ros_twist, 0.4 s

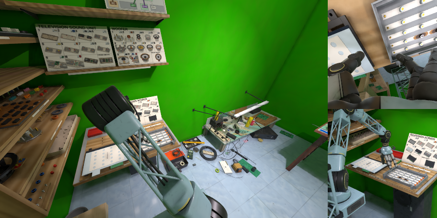R 710 136 100, -6 -7 -100, -37 -92 9, 89, tips 0 -63 176, 30 125 157, 0 49 177, -30 125 157. Base. Camera 22 168 838, 77 -34 -54, -40 -91 0

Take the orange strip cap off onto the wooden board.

twist: {linear: {x: -0.009, y: -0.230, z: 0.002}, angular: {x: -0.12, y: 0.07, z: -0.40}}
gripper: {position: 0.058}
thumb: {thumb_x: 0.000, thumb_y: 0.025, thumb_z: -0.003}
index: {index_x: 0.000, index_y: 0.000, index_z: 0.000}
middle: {middle_x: 0.000, middle_y: -0.036, middle_z: -0.040}
ring: {ring_x: 0.000, ring_y: 0.000, ring_z: 0.000}
cmd_vel: {linear: {x: 0.000, y: 0.000}, angular: {z: 0.000}}
